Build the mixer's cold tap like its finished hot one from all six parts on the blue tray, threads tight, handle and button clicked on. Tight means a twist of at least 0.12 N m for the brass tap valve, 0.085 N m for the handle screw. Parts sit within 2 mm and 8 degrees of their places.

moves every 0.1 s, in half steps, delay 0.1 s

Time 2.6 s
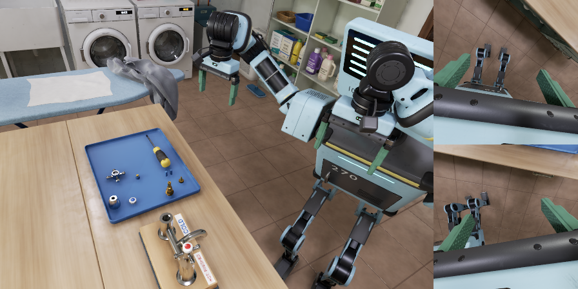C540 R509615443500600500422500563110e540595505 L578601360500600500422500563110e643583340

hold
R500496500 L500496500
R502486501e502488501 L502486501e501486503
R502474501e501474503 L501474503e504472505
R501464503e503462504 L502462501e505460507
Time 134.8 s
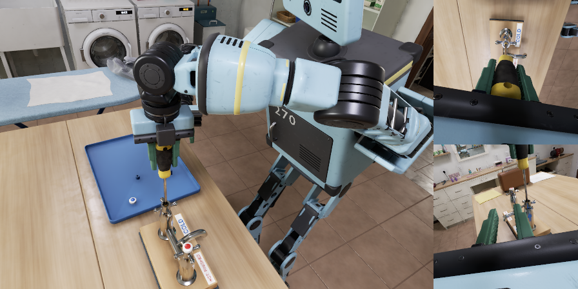C540 R488621392515508402401500485026e479617523 L480608353500600499598500519032e556554343

L497508501500610500500
L497508501501610498500
L497508501503612499500
L498508499502612501500
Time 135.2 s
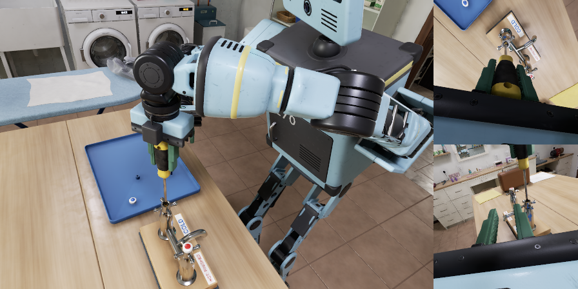C540 R488621391515508402401500485026e479617523 L480608353500600499587499451032e556557341

L500508500502612501500
L499508502502610501500
L497506501501612498500
L497506501501612498500e497512496
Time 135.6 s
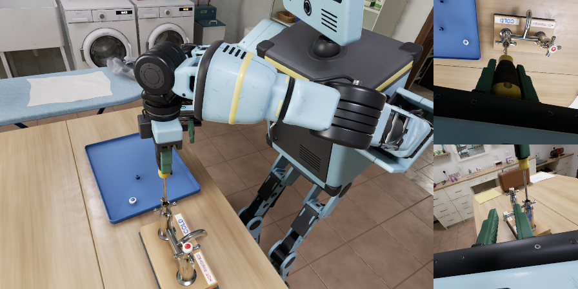C540 R488621391515508402401500485026e479617523 L480608353500600499514499401032e555561338

L498506499502612501500e499510493
L500506500502610501500e500512491
L500506500502612501500e496516491
L500506500500612500500e498514492
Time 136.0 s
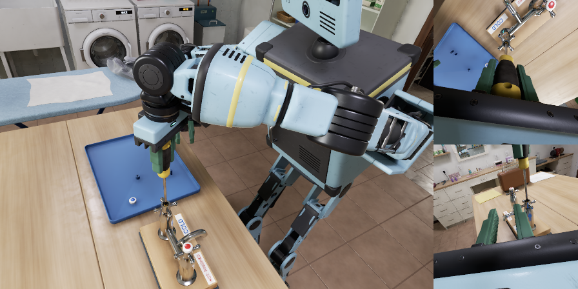C540 R488621392515508402401500485026e478618523 L480608353499600500438500422032e555563337

L501506498500612500500e497512494
L499506497500610500500
L498506499500612500500
L498506499500610500500
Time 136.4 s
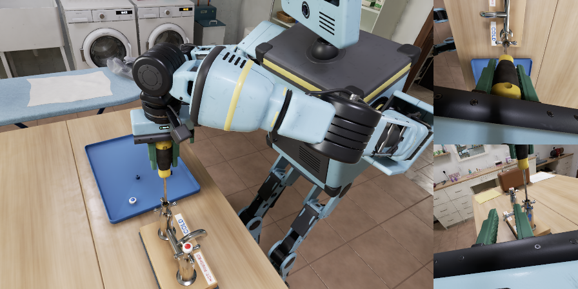C540 R488621392515508402401500485026e478617523 L480608353500600501402500482032e555565336

L497506501500610500500
L497506501500610500500
L498506499500612500500
L498508499502612501500
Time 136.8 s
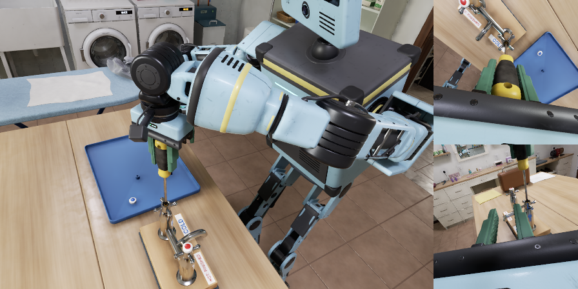C540 R488621392515508402401500485026e478617523 L480608353501600500425501567032e553568337

L498508499502612501500e499506497
L498506499500604500500
L498502499500566500500
L500494500
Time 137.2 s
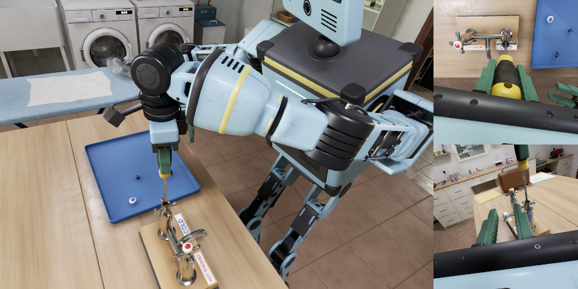C540 R488621391515508402401500485026e479617523 L480608353501600500484500599032e553569337

L500488500
L500484500500494500500
L500490500500456500500
L500496500500414500500
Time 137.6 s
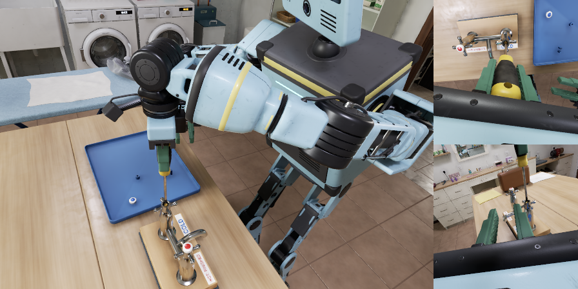C540 R488621391515508402401500485026e479617523 L480606353501600500473500596032e553567337

L498498499500394500500
L498500499500390500500
L499500502500390500500
L500500500499392502500e505488498
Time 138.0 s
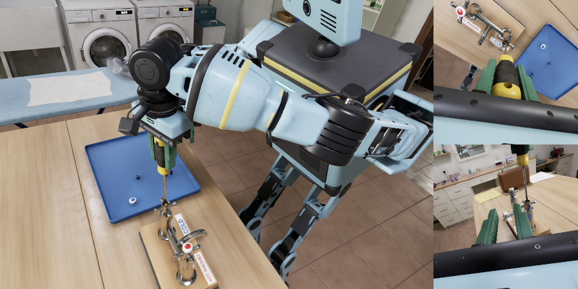C540 R488621391515508402401500485026e479617523 L480606353501600500412501548032e553567338

L500500500499392502500e505486498
L500500500500390500500e505488498
L501502498502390501500e504490500
L500498500500390500500
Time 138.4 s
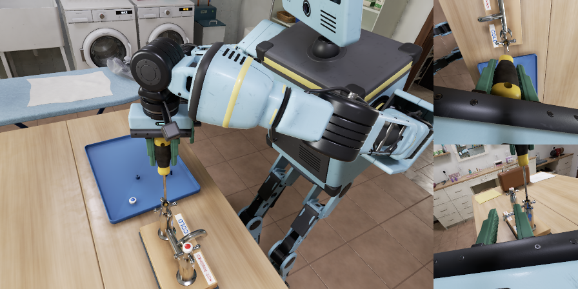C540 R488621391515508402401500485026e479617523 L480606353500600501402500479032e554565338

L500498500500390500500
L501498503500390500500
L500500500500390500500
L501500498500390500500
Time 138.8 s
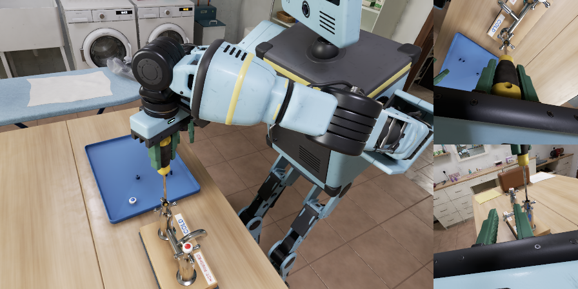C540 R488621391515508402401500485026e478617523 L480605353500600501457500410032e555562338

L501500498500390500500
L501500498500390500500
L500500500500390500500e504482509
L499500502500390500500
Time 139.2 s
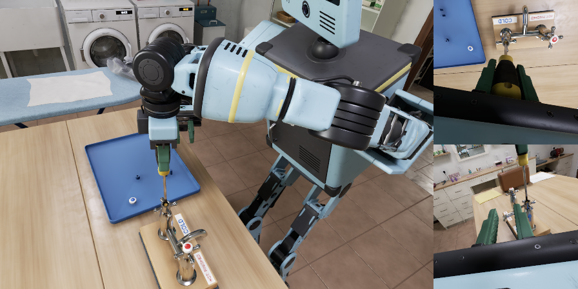C540 R488621391515508402401500485026e479617523 L480606352499600500536500407032e556559339

L500500500498390499500
L500502500498392499500
L500500500500390500500
L500500500500390500500
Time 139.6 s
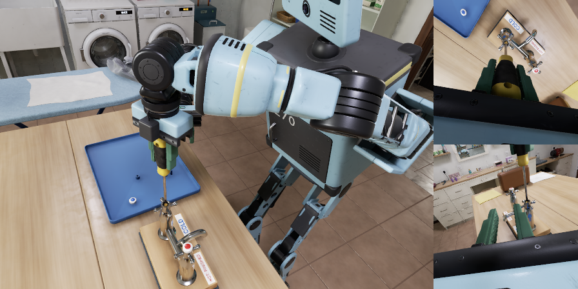C540 R488621391515508402401500485026e479617523 L480606353500600499593500462032e556557341

L501500498500390500500
L500498500500398500500e501484514
L500498500500436500500
L500498500500476500500
